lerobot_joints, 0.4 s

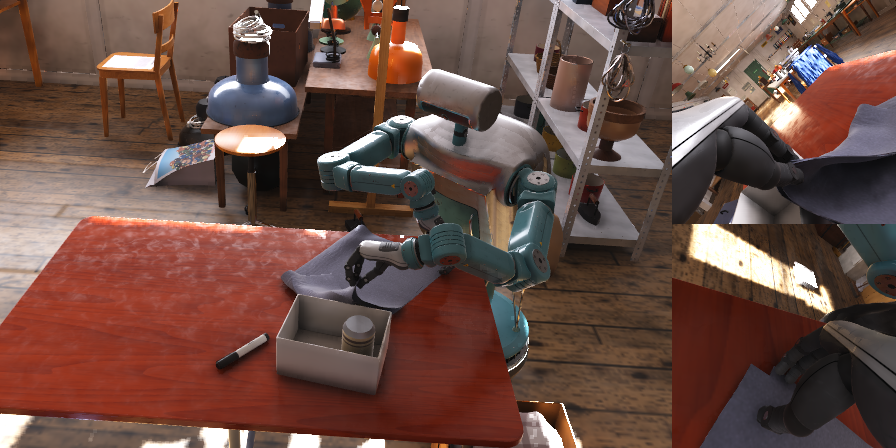R joints 110 0 -78 102 84 -74 5, 425 135 758, 2 -13 -99, -12 98 -14, 40, tips 15 19 124, 21 74 125, 4 74 125. L joints 102 31 -38 64 91 -71 -34, 767 178 888, 24 -35 -91, -51 75 -42, 0, tips 14 -36 126, 20 -51 126, 5 -51 125. Torso joints 34. Camera 1559 921 1684, -59 -61 -52, -74 67 5
{"right_j1.pos": 110.0, "right_j2.pos": -0.2, "right_j3.pos": -77.6, "right_j4.pos": 102.4, "right_j5.pos": 84.4, "right_j6.pos": -74.2, "right_j7.pos": 4.7, "right_grip.pos": 42, "right_thumb_x.pos": 15.1, "right_thumb_y.pos": 19.0, "right_thumb_z.pos": 123.9, "right_index_x.pos": 21.0, "right_index_y.pos": 73.8, "right_index_z.pos": 124.8, "right_middle_x.pos": 3.8, "right_middle_y.pos": 74.0, "right_middle_z.pos": 125.0, "left_j1.pos": 102.0, "left_j2.pos": 31.1, "left_j3.pos": -37.8, "left_j4.pos": 64.1, "left_j5.pos": 90.9, "left_j6.pos": -70.7, "left_j7.pos": -34.3, "left_grip.pos": 0, "left_thumb_x.pos": 14.3, "left_thumb_y.pos": -35.9, "left_thumb_z.pos": 126.2, "left_index_x.pos": 19.7, "left_index_y.pos": -50.6, "left_index_z.pos": 125.6, "left_middle_x.pos": 4.5, "left_middle_y.pos": -51.2, "left_middle_z.pos": 125.5, "t1.pos": 34.1}

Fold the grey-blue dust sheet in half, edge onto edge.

{"right_j1.pos": 109.9, "right_j2.pos": -0.3, "right_j3.pos": -77.7, "right_j4.pos": 102.1, "right_j5.pos": 84.5, "right_j6.pos": -74.3, "right_j7.pos": 4.6, "right_grip.pos": 42, "right_thumb_x.pos": 15.2, "right_thumb_y.pos": 19.0, "right_thumb_z.pos": 123.9, "right_index_x.pos": 21.0, "right_index_y.pos": 73.9, "right_index_z.pos": 125.8, "right_middle_x.pos": 3.9, "right_middle_y.pos": 75.0, "right_middle_z.pos": 125.2, "left_j1.pos": 103.7, "left_j2.pos": 28.8, "left_j3.pos": -37.5, "left_j4.pos": 61.0, "left_j5.pos": 89.6, "left_j6.pos": -68.3, "left_j7.pos": -34.1, "left_grip.pos": 0, "left_thumb_x.pos": 17.0, "left_thumb_y.pos": -58.0, "left_thumb_z.pos": 119.0, "left_index_x.pos": 20.0, "left_index_y.pos": -39.8, "left_index_z.pos": 121.5, "left_middle_x.pos": 4.7, "left_middle_y.pos": -46.5, "left_middle_z.pos": 123.2, "t1.pos": 33.9}
